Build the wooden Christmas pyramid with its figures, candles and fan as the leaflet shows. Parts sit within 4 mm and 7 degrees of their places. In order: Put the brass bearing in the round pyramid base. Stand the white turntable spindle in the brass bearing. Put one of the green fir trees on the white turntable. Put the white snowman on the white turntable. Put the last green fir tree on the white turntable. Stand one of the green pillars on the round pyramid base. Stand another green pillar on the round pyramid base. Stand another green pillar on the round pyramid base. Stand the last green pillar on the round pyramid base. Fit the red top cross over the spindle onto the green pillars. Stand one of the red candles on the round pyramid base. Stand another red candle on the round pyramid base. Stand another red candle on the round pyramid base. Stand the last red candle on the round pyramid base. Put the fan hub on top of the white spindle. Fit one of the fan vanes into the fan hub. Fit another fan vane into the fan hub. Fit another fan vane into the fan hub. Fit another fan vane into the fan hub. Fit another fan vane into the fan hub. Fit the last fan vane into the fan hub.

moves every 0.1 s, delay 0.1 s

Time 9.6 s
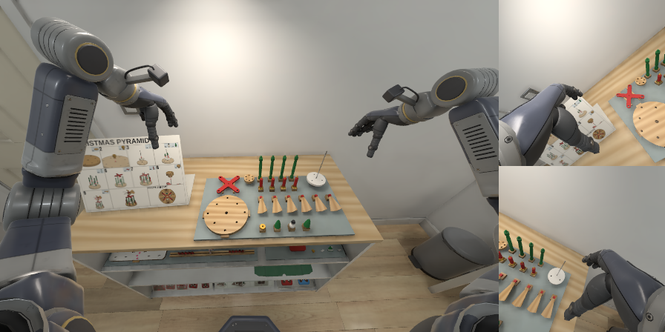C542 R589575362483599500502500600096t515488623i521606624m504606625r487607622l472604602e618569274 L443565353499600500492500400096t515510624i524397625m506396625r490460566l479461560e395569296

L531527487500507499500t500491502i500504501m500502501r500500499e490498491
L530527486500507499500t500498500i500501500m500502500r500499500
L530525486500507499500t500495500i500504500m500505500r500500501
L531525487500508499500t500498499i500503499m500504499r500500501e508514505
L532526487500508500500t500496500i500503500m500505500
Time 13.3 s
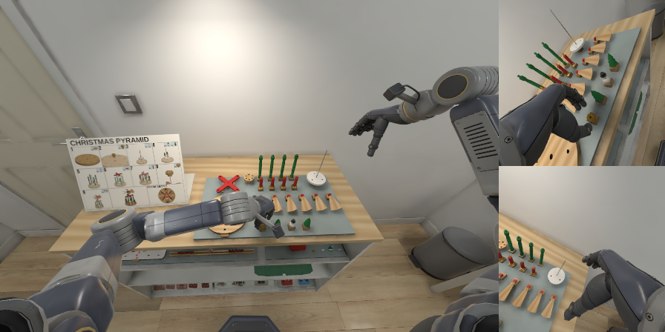C542 R590574361483598500502500600096t515488623i521606624m504606625r487607622l472604602e618568273 L512636325500600500441500419036t515478624i524427625m506427625r490460566l479461560e418600299

L499511499t500501500i500501500m500501500
L500510499e499501499
L499508499
L499505499
L499502499500500500500
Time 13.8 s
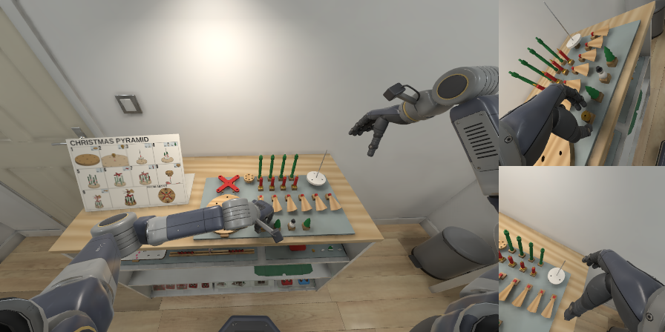C542 R590574361483598500502500600096t515488623i521606624m504606625r487607622l472604602e618568273 L512642325500600500441500419036t515479624i523428625m506427625r490460566l479461560e418602297

Li500499500
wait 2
Lt500499500
L498499499t500494499i500503499m500502499r500500499l500499499
Lt500497500i500503500m500503500r500500501l500499500
Lt500496500i500504500m500504500r500500501
Lt500497501i500503501m500504501
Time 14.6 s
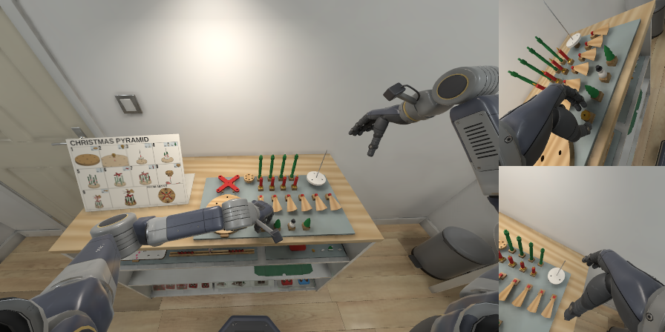C542 R590574361483599500502500600096t515488623i521606624m504606625r487607622l472604602e618568273 L512642325500600500441500419031t515475624i524430625m506430625r490460566l478461559e418602297

Lt500497500i500504500m500504500
Lt500496500i500504500m500505500
Lt500495500i500505500m500505500
Li500504500m500505500
Lt500496500i500505500m500505500
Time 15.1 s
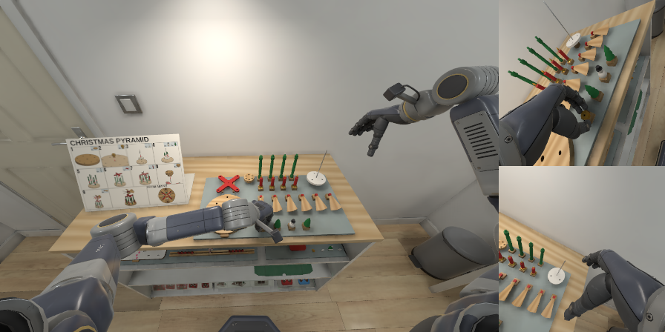C542 R590574361483598500502500600096t515488623i521606624m504606625r487607622l472604602e618568273 L512642325500600500441500419017t515469624i524437625m506437625r490460566l478460559e418602297

Lt500496500i500505500m500501500
Lt499495500i500505500
Lt500497499i500501499m500503499
Lt500493498i499503499m500506498r500500498l501500499
Lt501490496i499504498m500507497r500500497l501500497
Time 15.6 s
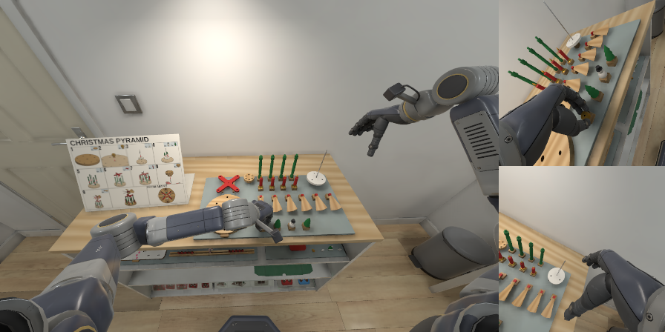C542 R590574361483598500502500600096t515488623i521606624m504606625r487607622l472604602e618568273 L512641325500600500441500419014t515467625i524439625m506438626r490460566l478460559e418602297

hold
Lt501490497i499505498m499507497r500500497l501500497
Li499505499m499507498r500500497
Lr500500497l500500498
Lr500500497l500500498
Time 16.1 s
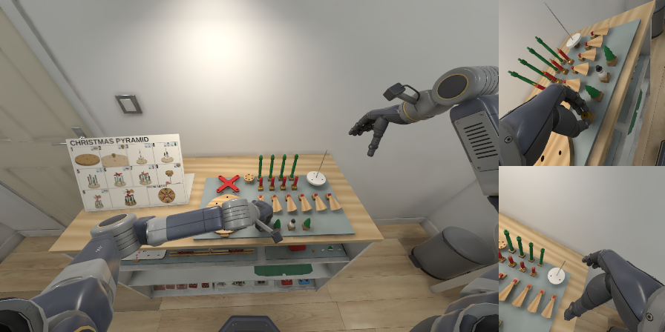C542 R590574361483598500502500600096t515488623i521606624m504606625r487607622l472604602e618568273 L512641325500600500441500419011t515466624i523440625m506439626r490460561l479460555e418602297

hold
L498498498t501490497r500499497l500499498
L498495498t501488496i499505498m500507497l500499498
L498492499500500501500i499506498m500508497
L499489498t500494498i500504498m500505497r499499499l500499499
